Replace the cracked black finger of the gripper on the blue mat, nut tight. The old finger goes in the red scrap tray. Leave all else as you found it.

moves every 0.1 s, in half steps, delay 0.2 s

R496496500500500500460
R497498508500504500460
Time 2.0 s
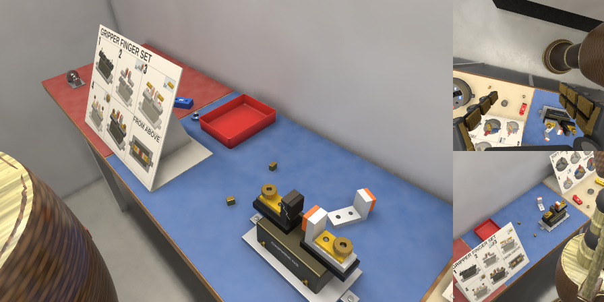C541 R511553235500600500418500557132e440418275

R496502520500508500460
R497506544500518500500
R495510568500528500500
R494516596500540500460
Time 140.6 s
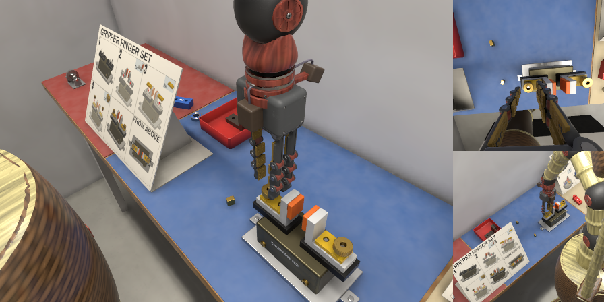C541 R509592343500600500560500420037e457433321

R440440475500500500540
R422458468500500502540
R420474470500500502540
R436484477500500502533
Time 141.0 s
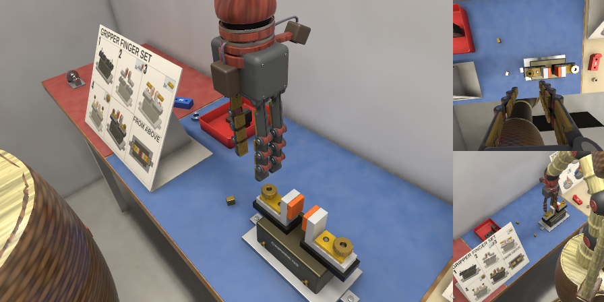C541 R499579338501600500560500420060e443423315

R455492484
R471494490
R484496495
hold
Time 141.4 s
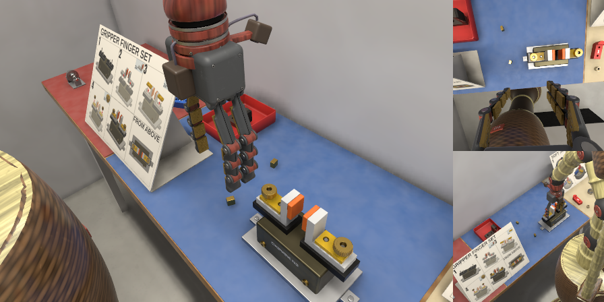C541 R489577335500600500560500420093e436420312

hold
R498496498
hold
hold
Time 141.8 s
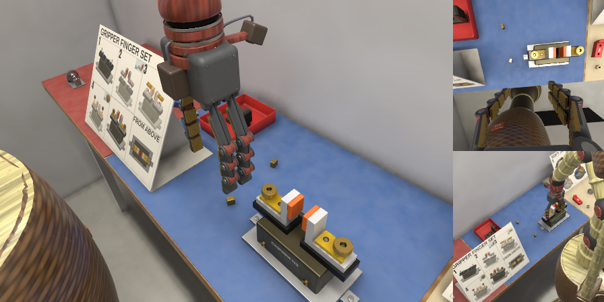C541 R489577335500600500560500420093e436420312

hold
R498498498
hold
hold
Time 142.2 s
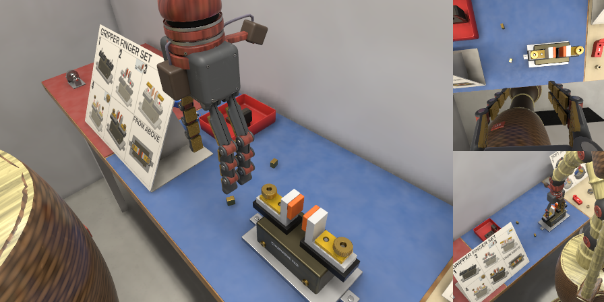C541 R489577335500600500560500420093e436420312

hold
hold
hold
hold
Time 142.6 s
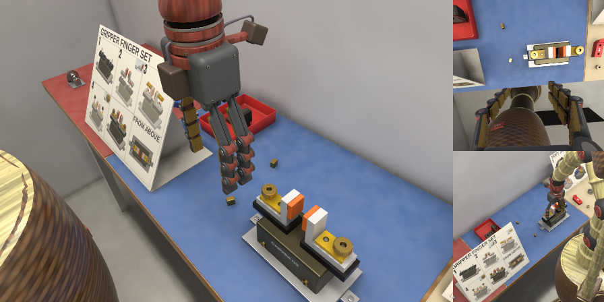C541 R489577334500600500560500420093e436420312

done
